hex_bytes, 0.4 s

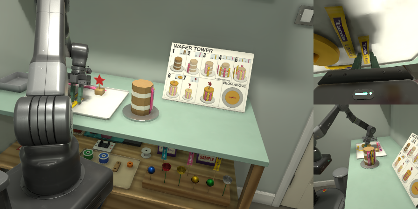R -333 539 1024, -3 91 -42, 98 -6 -21, 24. Base. Camera 561, 4 46 89, 100 -9 0

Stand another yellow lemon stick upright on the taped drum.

77086C74980D84F7C1D53800800800
